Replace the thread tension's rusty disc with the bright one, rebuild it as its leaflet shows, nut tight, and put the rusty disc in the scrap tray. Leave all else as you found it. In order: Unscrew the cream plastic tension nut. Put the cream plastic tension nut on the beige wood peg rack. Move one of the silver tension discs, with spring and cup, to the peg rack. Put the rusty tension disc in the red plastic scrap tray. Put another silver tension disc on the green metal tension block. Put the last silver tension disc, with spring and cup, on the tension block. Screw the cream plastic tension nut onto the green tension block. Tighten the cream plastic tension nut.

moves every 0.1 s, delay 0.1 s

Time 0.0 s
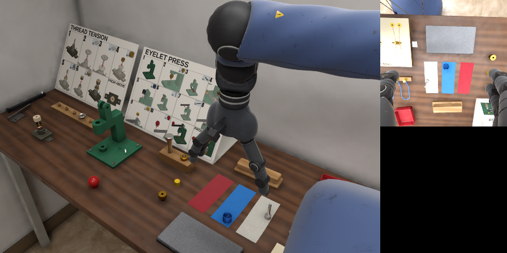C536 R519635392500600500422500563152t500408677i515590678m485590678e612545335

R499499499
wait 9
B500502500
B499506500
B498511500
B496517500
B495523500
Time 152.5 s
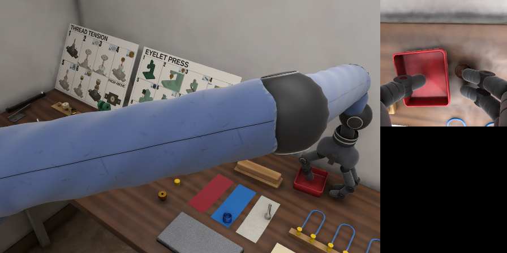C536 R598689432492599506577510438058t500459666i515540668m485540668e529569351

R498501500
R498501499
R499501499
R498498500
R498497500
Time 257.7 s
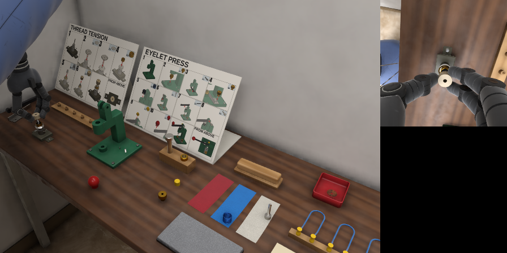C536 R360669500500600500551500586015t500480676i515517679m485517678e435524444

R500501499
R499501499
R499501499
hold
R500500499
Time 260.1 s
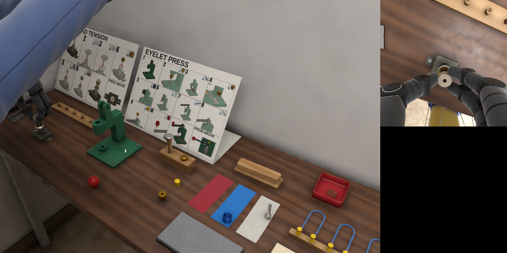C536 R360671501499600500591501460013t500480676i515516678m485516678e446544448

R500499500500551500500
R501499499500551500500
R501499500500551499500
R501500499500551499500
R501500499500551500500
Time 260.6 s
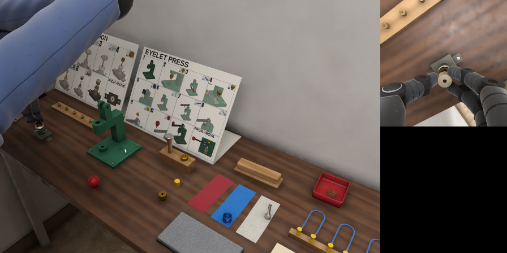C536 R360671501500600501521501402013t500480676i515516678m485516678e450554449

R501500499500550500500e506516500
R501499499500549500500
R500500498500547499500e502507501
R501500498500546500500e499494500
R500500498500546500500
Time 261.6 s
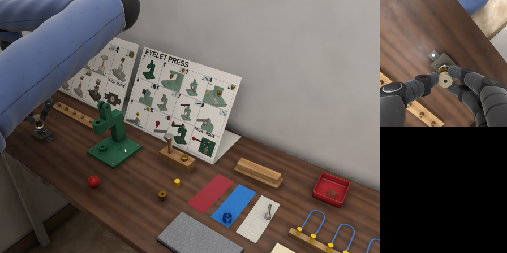C536 R361671500500600501400500499013t500481676i515516678m485517678e452559449

R499499498500544500500e499496500
R499499498500546500500e497491500
R499499498500548500500
R499500499500547500500m500492497e502508501
R499500499500545500500e498494500
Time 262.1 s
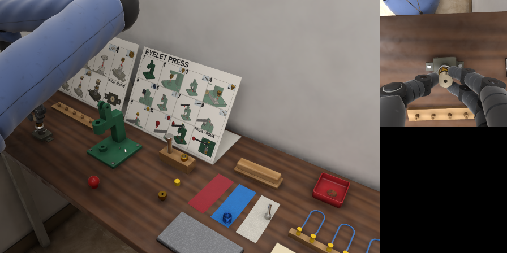C536 R360671500501600501433500574013t500481676i515517678m485517678e453561449

R499499499500534500500e497491499
R499499499500517500500
hold
hold
hold
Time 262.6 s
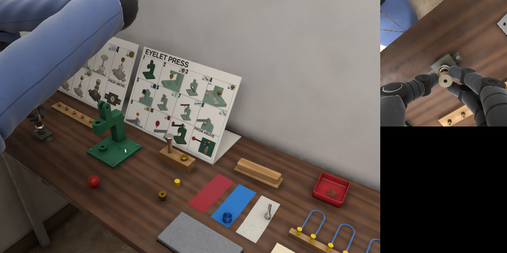C536 R360671500500600500476500597013t500481676i515517678m485517678e452559449

hold
Rt500505498i500495499m500496499
Rt500499500i500499500m500499500
Rt500498500i500501500m500502500
Rt500497500i500503500m500503500
Rt500497500i500504500m500504500
Rt500494500i500508500m500508500
Rt500496500i500508499m500508499
Ri500505499m500505499
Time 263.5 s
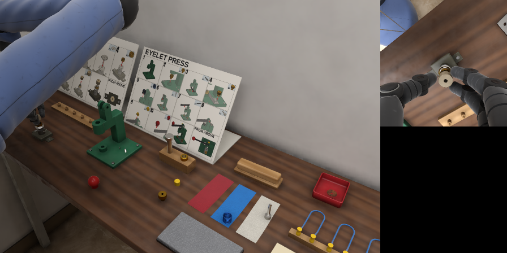C536 R360671499500600500475500597025t500475676i515523678m485523678e452559449

Ri500502500m500501500
Ri500499500
R499499500500494500500e498491499
R499499500500483500500i500499500e496484499
R500499500500470500500
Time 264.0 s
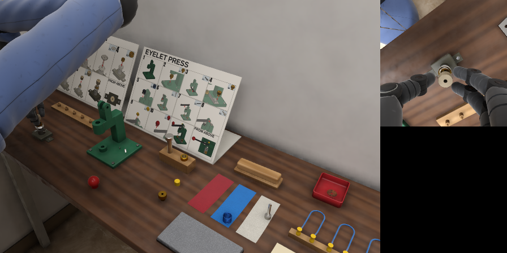C536 R360671500501600500469500595029t500474676i515526678m485525678e452557449

R500500500500459500500e496485498
R500500500500452500500
R500498500500450500500
R500498501500451500500e494483498
R500499501500451500500
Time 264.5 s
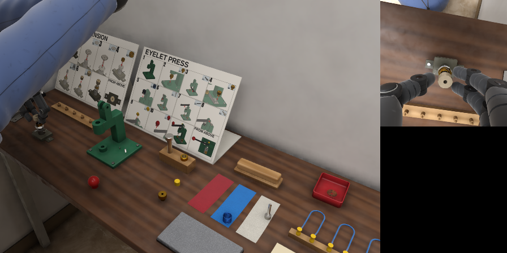C536 R361671500500600500410500544029t500474676i515525678m485525678e449548448

R500499500500450500500
R499499500500450500500e490481498
R499498501500450500500
R498498500500450500500
R499499500500450500500e488481497
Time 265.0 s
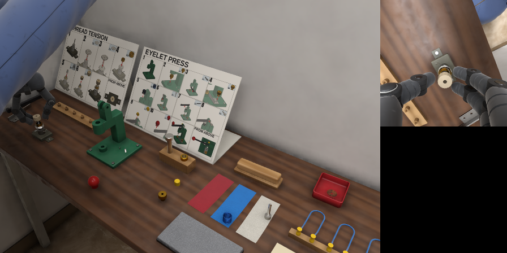C536 R361671500500600500411500455029t500474676i515525678m485525678e443538447

R499499500500450500500
R498498501501449500500
R498499500501448500500e484480496
R498499499500448500500
R499499499500448500500
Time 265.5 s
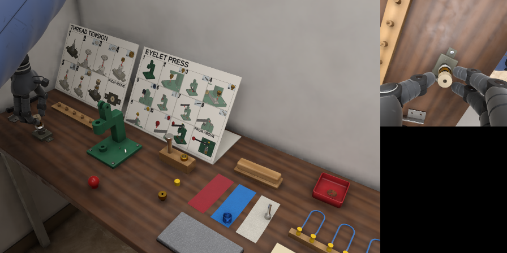C536 R361671501500600501485501401029t500474676i515525678m485525678e435527445

R499499498500448500500e482480496
R498499498500448500500
R498498499500448500500
R499498499500448500500e479482495
R500498499500449500500
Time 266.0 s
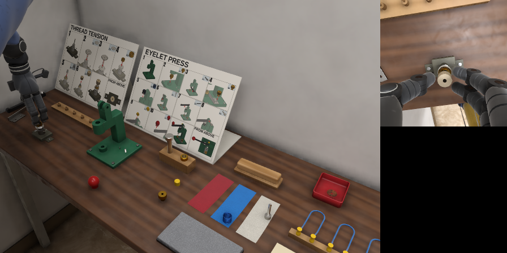C536 R360671501500600500572500431029t500474676i515525678m485525678e425516443

R500498499500452500500
R499499498500456500500
R499498499500458501500e502500500
R500499498500458501500e508504501
R501500499500458500500e501501500
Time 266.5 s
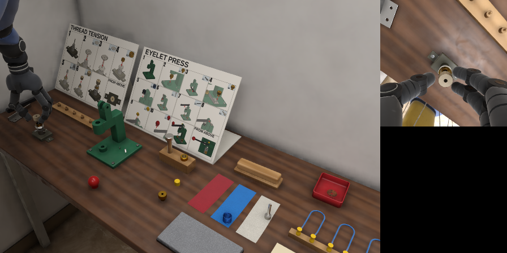C536 R359671500500600500600500509029t500474676i515525678m485525678e416508441

R500499498500458500500e501501500
R499499498500459500500e501501500
R500499499500468500500e502502501
R500499499500484500500
hold
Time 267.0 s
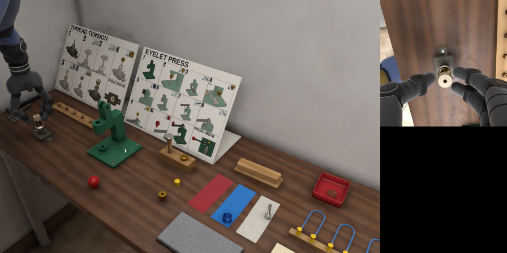C536 R360671500500600500572500569029t500474676i515525678m485525678e416508441

hold
R499499499
hold
hold
R499499499
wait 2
Rt500503500i500496500m500496500
Rt500504500m500495500
Ri500495500m500495500
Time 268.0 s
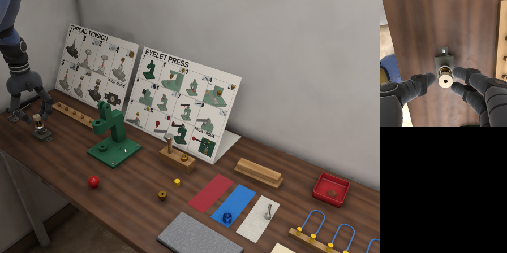C536 R359671500500600500572501570026t500475676i515524678m485524678e417508441

Rt500504500i500495500m500495500
Rt500504500i500495500m500495500
Rt500504500i500495500m500495500
Rt500504501i500501500m500500499
Rt500503499i500497499m500496499
Rt500507497i500494498m500493497
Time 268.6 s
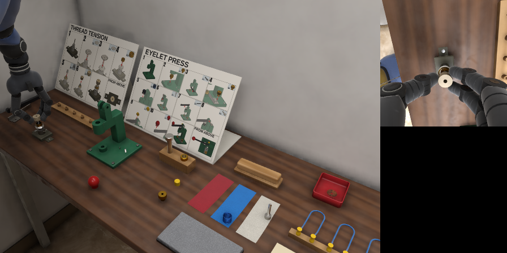C536 R359671500500600500572501570016t500480677i515519678m485519678e417508441

Rt500510495i500490496m500489496
R499499500500502500500e504505502
R499499500500511500500t500510496i500491497m500490497e515512505
R499498500501523500500
R499498500501538500500
R499498500500549500500
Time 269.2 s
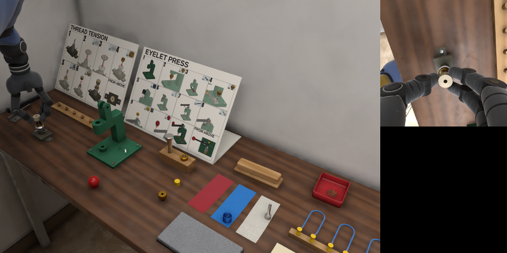C536 R359671500499600500582500557014t500481676i515517678m485517678e421512442

R499498501500553500500
R499499501500553500500
R500498500500553500500
R500498500500552500500e517522505
R500499500500551500500
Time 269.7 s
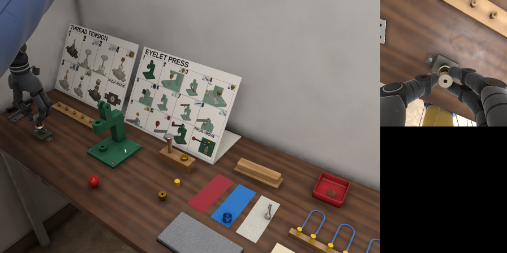C536 R360671501499600501594501466014t500481676i515517678m485517678e433523445

R500499500500551500500
R501499500500551500500
R500499499500551500500e512521504
R500499499500551499500
R501498499500551500500
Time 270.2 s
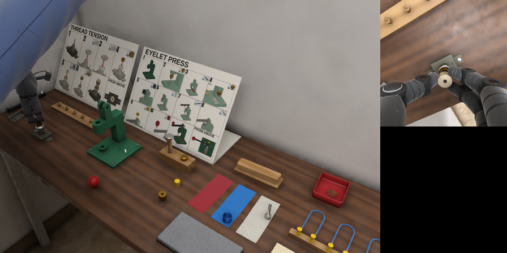C536 R360671501499600501528501404013t500481676i515517678m485517678e441535447

R501499499500551500500
R501499499500552500500e510520503
R501499499500551500500
R500499498500551500500
R500499498500551500500
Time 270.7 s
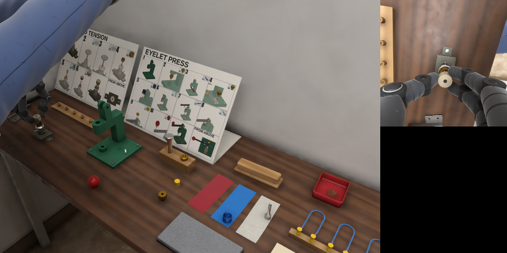C536 R361671501500600501439501421013t500481676i515517678m485517678e447546448

R500499498500550500500e506518502
R500499498500549500500
R499499498500549500500
R499499498500549500500
R499499498500548500500e504516501
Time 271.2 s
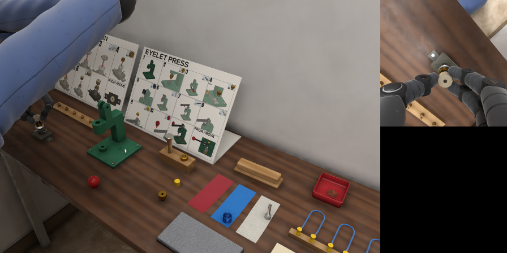C536 R361671500500600501400500501013t500481676i515517678m485517678e451556449

R499499498500548500500
R498499498500548500500e502511501
R498499498500546500500e501504500
R499499498500537500500
R499499498500519500500
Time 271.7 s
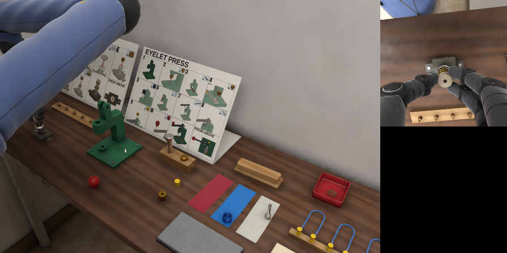C536 R360672500501600501437500578013t500481676i515517678m485517678e453562450

R499499499
hold
hold
R499499499500500500500
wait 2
Rt500506498i500496499m500496499
Rt500501500i500499500m500499500
Rt500499500i500501500m500501500
Rt500497500i500503500m500502500
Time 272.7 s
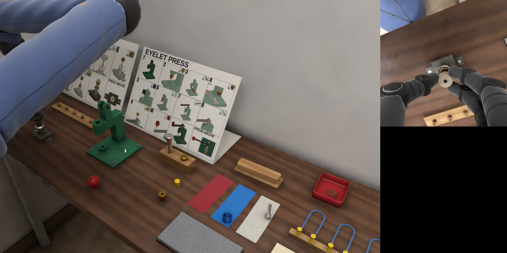C536 R360671500500600500451500587015t500481676i515518678m485518679e453563450

Rt500496500i500504500m500504500
Rt500494500i500507500m500507500
Rm500507499
hold
Rm500502500
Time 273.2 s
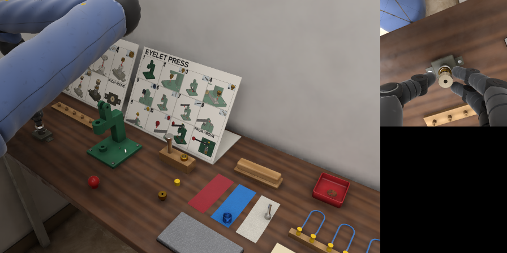C536 R360671499500600500451500587028t500474676i515525678m485525678e453563450

hold
R499499499500495500500m500499500e498489499
R500499500500484500500m500499500e495477498
R500498500500471500500
R500498500500460500500
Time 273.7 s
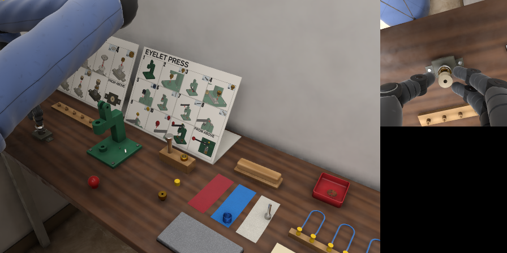C536 R361672500501600500438500578030t500474676i515525678m485526678e452558449

R500499500500454500500
R500499501500452500500
R499499501500451500500
R499499500500451499500
R500499500500452499500e492481498
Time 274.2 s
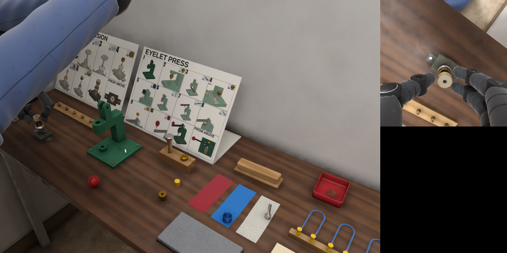C536 R361672500500600500400500504030t500474676i515526678m485525678e449550448

R499498501500451500500
R499498501500450500500
R499498500500449500500e491481498
R499499500500449500500
R498499500500449500500e488480497
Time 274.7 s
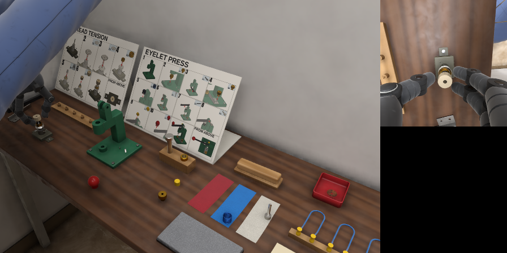C536 R361671500500600501437501423030t500474676i515526678m485525678e444540447

R498499500500449500500
R499498499500449500500
R498498499500449500500e487480497
R498499499500449500500
R498499499500449500500e484480496
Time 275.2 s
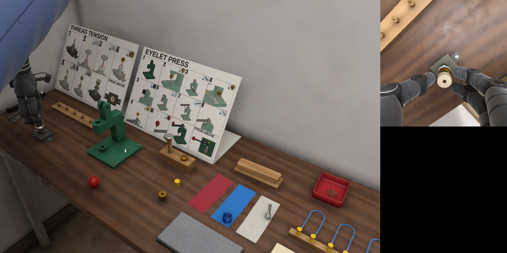C536 R360671501500600500526500403030t500474676i515526678m485525678e437529446

R499499498500449500500
R499499498500448500500
R499499499500447500500e481480495
R499499499500446500500
R499498498500446500500
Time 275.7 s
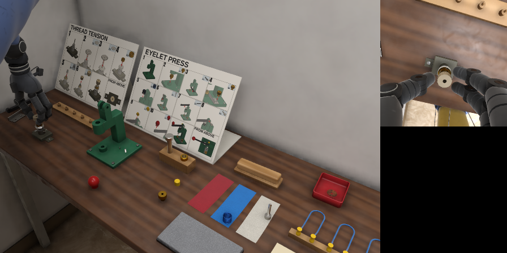C536 R360672501500600500594500466030t500474676i515526678m485525678e426517444

R500498498500446501500e479481494
R500499498500448501500
R500499498500452500500e488491497
R500499499500457500500e504503501
R500499499500472500500e511508503
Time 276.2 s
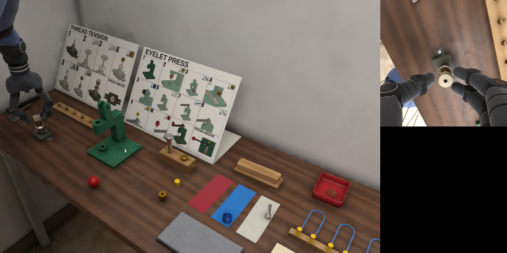C536 R359671500500600500583500556030t500474676i515526678m485525678e415508441

R501499499500488500500
R500499499
hold
Rt500502500i500497500m500498500
Rt500505500i500495500m500495500
